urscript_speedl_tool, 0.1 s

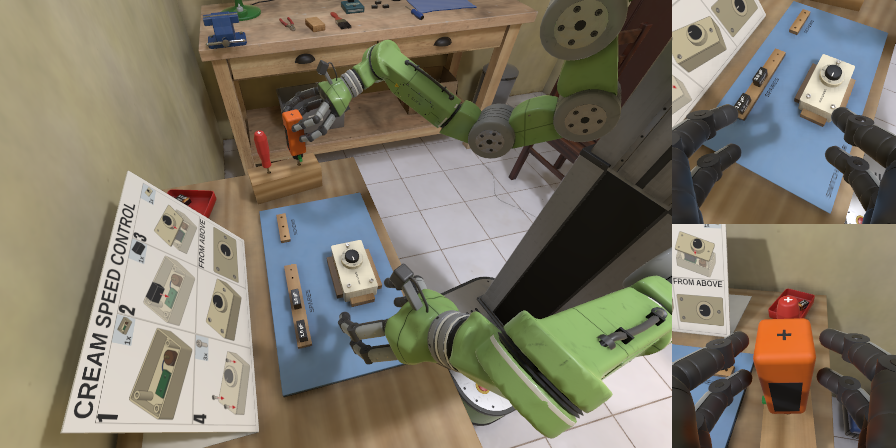R -106 456 704, -83 43 -35, -39 -1 92, 56, tips 18 -35 146, 18 36 147, -18 36 147, -18 -36 147. L 51 467 220, -44 71 55, 78 0 63, 74, tips 18 45 146, 18 -45 146, -18 -45 146, -18 45 146. Base. Camera 655, -1 77 64, 100 2 0

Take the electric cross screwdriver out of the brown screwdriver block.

speedl(in_tool([0.000, 0.000, 0.000, 0.00, 0.00, 0.00]), a=5) # right
rq_move(160) # right
set_thumb([0.000, 0.014, 0.000]) # right
set_index([0.000, -0.013, 0.000]) # right
set_middle([0.000, -0.013, 0.000]) # right
set_ring([0.000, 0.013, 0.000]) # right
speedl(in_tool([0.000, 0.000, 0.000, 0.00, 0.00, 0.00]), a=5) # left
rq_move(104) # left
set_thumb([0.000, 0.000, 0.000]) # left
set_index([0.000, 0.000, 0.000]) # left
set_middle([0.000, 0.000, 0.000]) # left
set_ring([0.000, 0.000, 0.000]) # left
set_base([0.000, 0.000, 0.00])
